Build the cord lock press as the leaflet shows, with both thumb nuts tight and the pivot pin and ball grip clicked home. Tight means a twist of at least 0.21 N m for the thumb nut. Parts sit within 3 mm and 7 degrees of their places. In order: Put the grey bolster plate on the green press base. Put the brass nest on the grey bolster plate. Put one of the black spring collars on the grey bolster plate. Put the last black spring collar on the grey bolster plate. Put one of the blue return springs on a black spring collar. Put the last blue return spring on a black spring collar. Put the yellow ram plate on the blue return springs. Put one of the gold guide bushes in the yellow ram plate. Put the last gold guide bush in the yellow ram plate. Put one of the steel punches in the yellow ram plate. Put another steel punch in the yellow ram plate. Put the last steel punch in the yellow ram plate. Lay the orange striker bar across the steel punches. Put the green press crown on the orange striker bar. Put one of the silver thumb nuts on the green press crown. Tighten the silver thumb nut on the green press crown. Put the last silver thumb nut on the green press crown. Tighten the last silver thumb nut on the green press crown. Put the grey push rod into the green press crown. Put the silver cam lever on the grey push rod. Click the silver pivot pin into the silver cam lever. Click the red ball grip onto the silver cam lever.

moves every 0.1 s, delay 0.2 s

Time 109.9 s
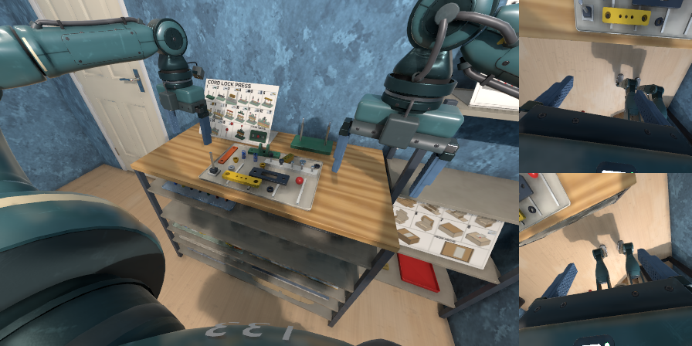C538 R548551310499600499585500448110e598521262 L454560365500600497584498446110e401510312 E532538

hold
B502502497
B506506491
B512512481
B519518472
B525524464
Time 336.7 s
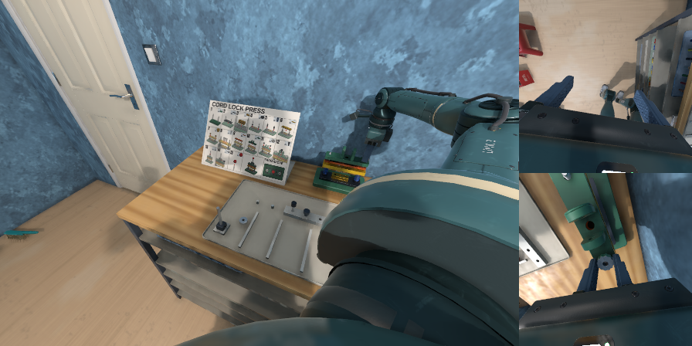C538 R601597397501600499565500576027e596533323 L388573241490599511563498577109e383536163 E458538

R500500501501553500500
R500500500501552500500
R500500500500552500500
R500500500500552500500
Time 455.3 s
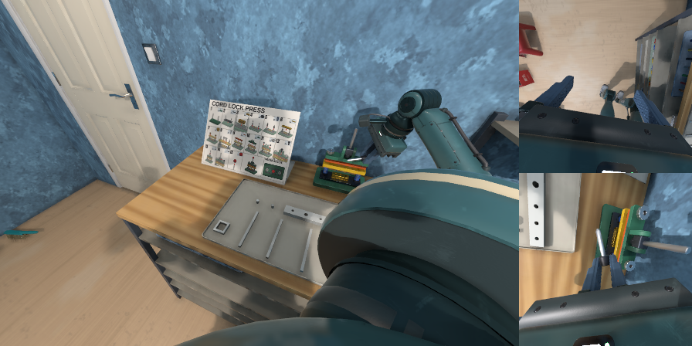C538 R591585381488595530501470595016e604571299 L388573241490599511563498577109e383535163 E458538

R516496500489514508500
R517495502490514508500
R516495504490513509500
R516498508491511508500
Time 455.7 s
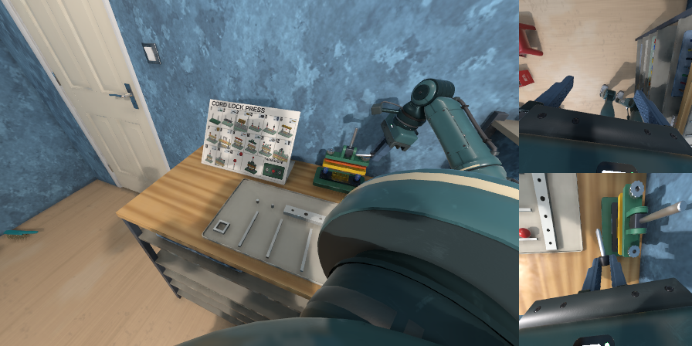C538 R598583381481597518523487596016e605564303 L388572241490599511563498577109e383535163 E458538

R516502513493509506500
R514507519496505502500e496480516
R512510524499502500500
R511511524
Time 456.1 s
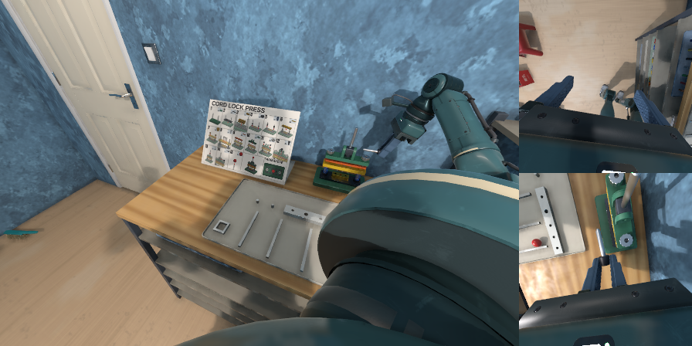C538 R604584386474596510536500593016e603558310 L388573241490599511563498577109e383535163 E458538

R509511521
R506510514
R503510507
R501510502
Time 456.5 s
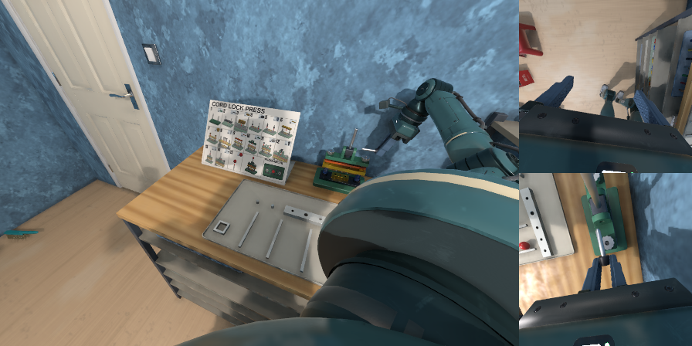C538 R608589394474596510536500593016e600552317 L388573241490599511563498577109e383536163 E458538

R501508501
hold
R500501500
hold
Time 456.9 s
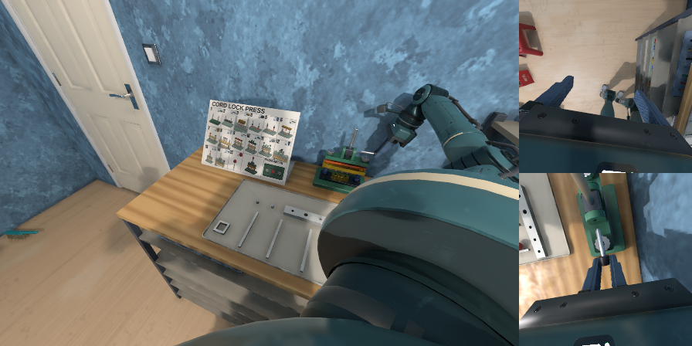C538 R609593395474596511537499593016e600552317 L388573241490599511563498577109e383536163 E458538

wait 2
R499502500
R498504501
R497504501
R497503501500500501500
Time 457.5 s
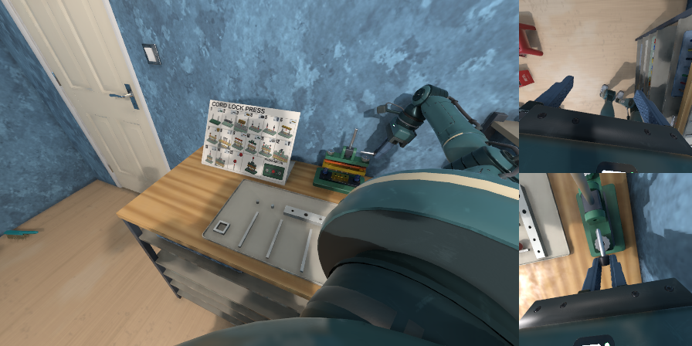C538 R608593395475596511536499593016e600552317 L388573241490599511563498577109e383536163 E458538

R496502501
R495501502
R495500502
R497499502
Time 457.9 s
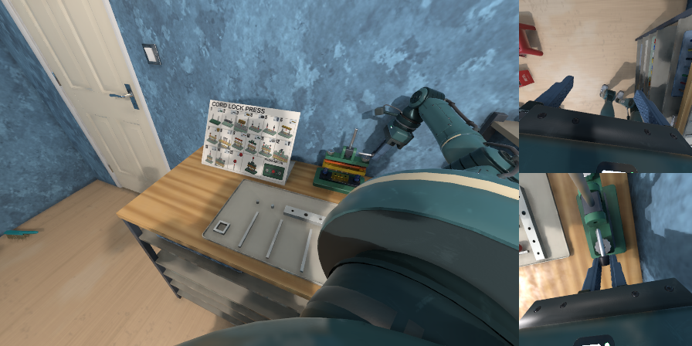C538 R607594395474596511536500593016e600552317 L388573241490599511563498577109e383536163 E458538

hold
R500500500
hold
hold
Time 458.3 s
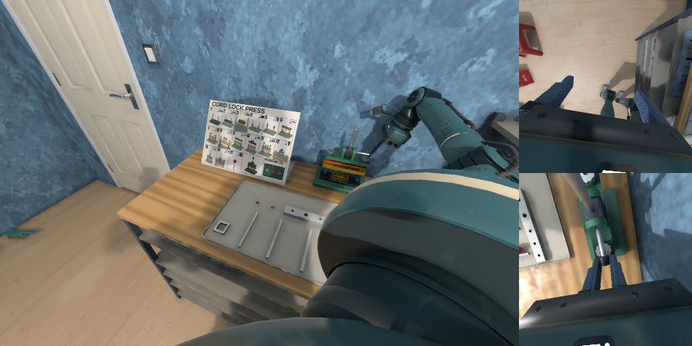C538 R606594396474596511536500593016e600552317 L388573241490599511563498577109e383536163 E458538

hold
R498500501
R496500502
R495499502
R495499502
R495500502
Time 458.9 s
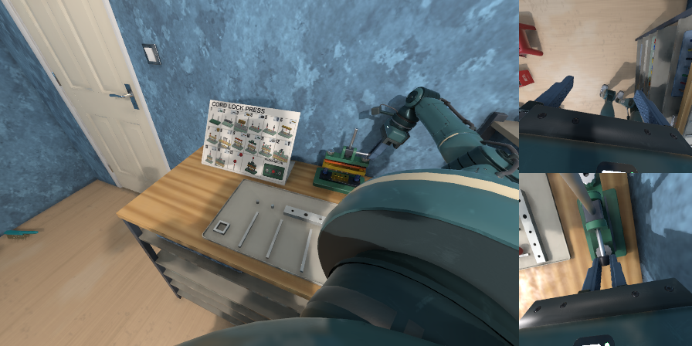C538 R604594396474596511537500593016e600552317 L388573241490599511563498577109e383536163 E458538

R495500502
R495500502
R495499502
R496500502
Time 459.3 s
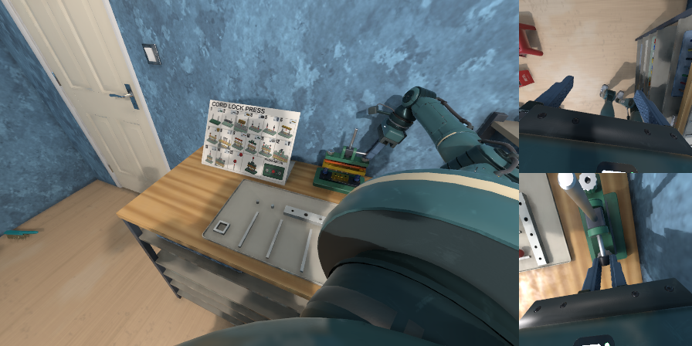C538 R602594397474596511536500593016e600552318 L388573241490599511563498577109e383536163 E458538

R497500501
R498500500
hold
hold
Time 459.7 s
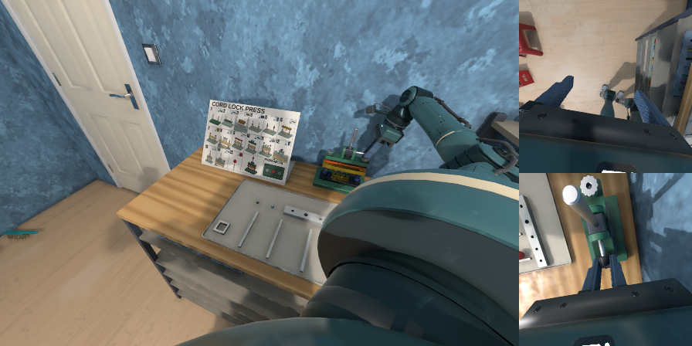C538 R601594398474596511536499593016e599552318 L388573241490599511563498577109e383536163 E458538

R499500501
R497500502
R496500502
R495500502
R495499502
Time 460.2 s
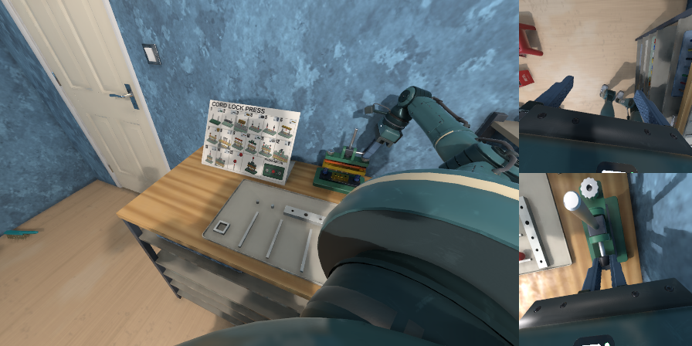C538 R600594398474596511537500593016e599551318 L388573241490599511563498577109e383536163 E458538

R495499502
R496500501
R496500501
R496500501
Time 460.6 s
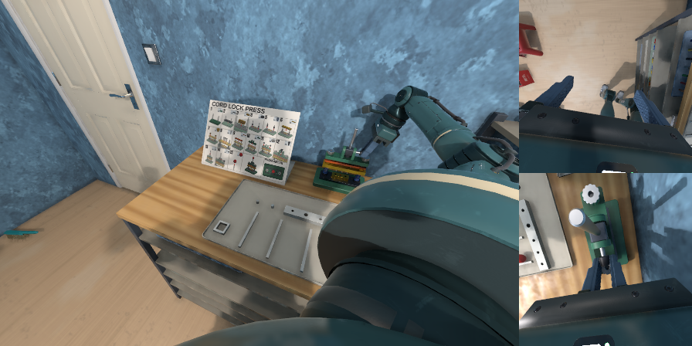C538 R598594399474596511536500593016e599551319 L388573241490599511563498577109e383536163 E458538

R495500502
R496500502
R497500501
hold
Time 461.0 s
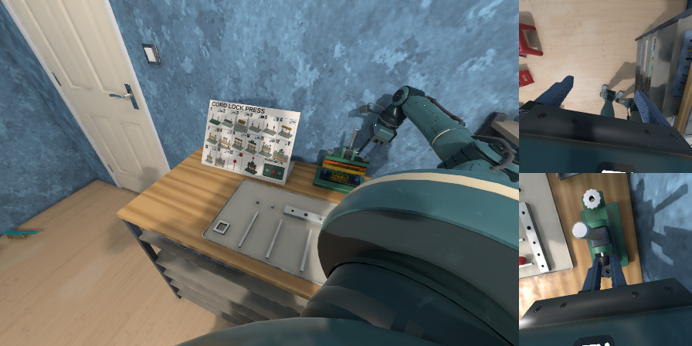C538 R596594400474596511537500593016e599551319 L388573241490599511563498577109e383536163 E458538

hold
R497500501
R496500501
R495500502
hold
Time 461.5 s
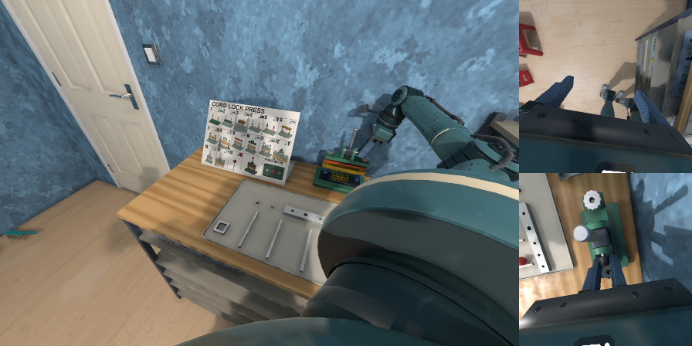C538 R596594400474596511537500593016e598550319 L387573241490599511563498577109e383536163 E458538

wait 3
R495500502
hold
R494500503
R494500503
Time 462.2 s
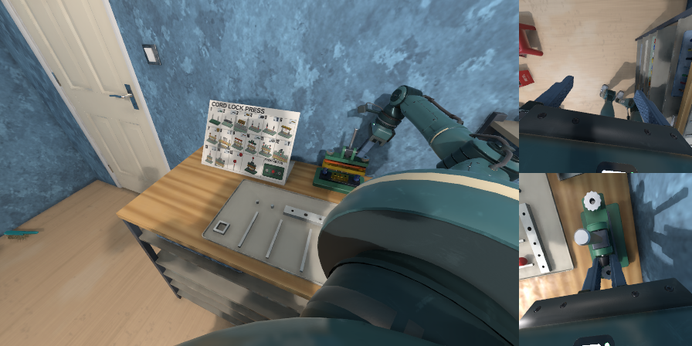C538 R595594400474596511537500593016e598550320 L387573241490599511563498577109e383536163 E458538

hold
R495501502
hold
hold
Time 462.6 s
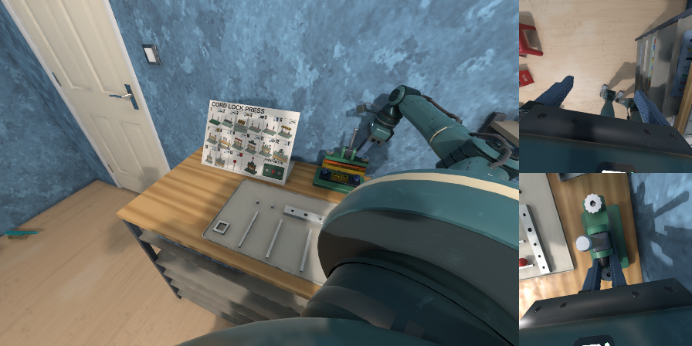C538 R595594400474596510537500593016e598550320 L387573241490599511563498577109e383536163 E458538

hold
R494501503
hold
hold
R493500503
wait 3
R495500503
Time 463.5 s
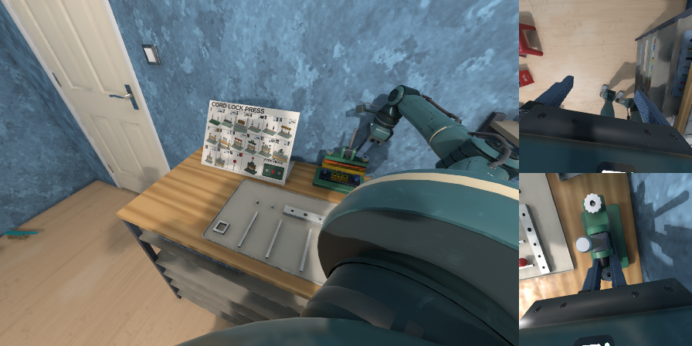C538 R594594400475596510537500593016e598550320 L387573241490599511563498577109e382536163 E458538

R497500502
R498500501
R499500501
R500500500
R501500500
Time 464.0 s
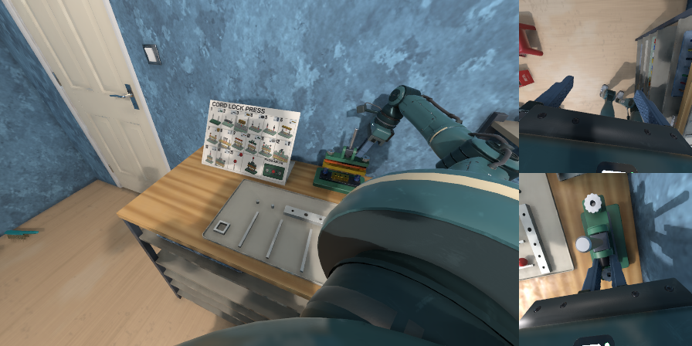C538 R595594400475596510537500593016e598550320 L388573241490599511563498577109e383536163 E458538

hold
hold
hold
R502499500500500500515
R502499500500500500513
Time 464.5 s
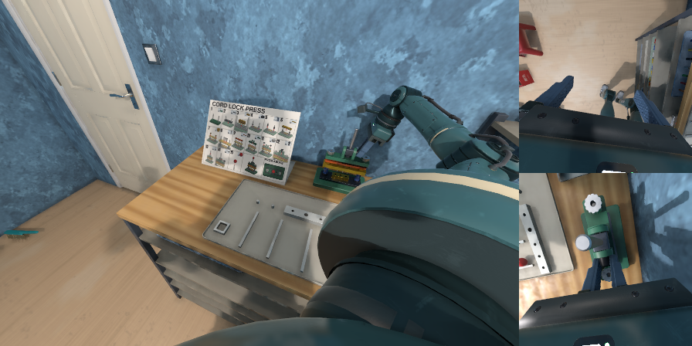C538 R595594400474596511536500593016e599550320 L388573241490599511563498577109e383536163 E458538

hold
hold
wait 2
R501496499
R502490499
